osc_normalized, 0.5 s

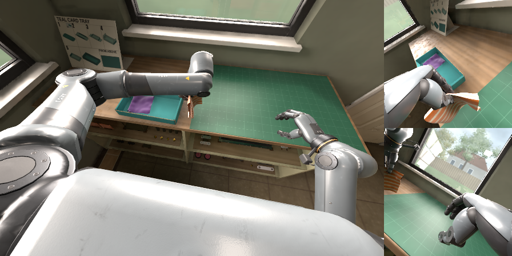R 446 -299 971, 45 26 -85, 85 16 50, 41, tips 17 18 123, 26 76 125, 6 76 125, -15 76 121. L 568 103 953, 17 -22 -96, -19 -96 19, 0, tips 15 -37 124, 24 -51 125, 6 -50 125, -13 -48 121. Base. Head 10 60. Camera 116 11 1419, 49 9 -87, 17 -98 0

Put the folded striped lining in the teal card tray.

[0.000, 0.000, 0.000, 0.000, 0.000, 0.000, 0.14, 0.000, 0.000, 0.000, 0.000, 0.000, 0.000, 0.000, 0.000, 0.000, 0.000, 0.000, 0.000, 0.002, 0.071, -0.020, -0.022, 0.010, 0.089, 1.00, 0.000, 0.000, 0.000, 0.000, 0.000, 0.000, 0.000, 0.000, 0.000, 0.000, 0.000, 0.000, 0.000, 0.000, 0.000, 0.000, 0.000]
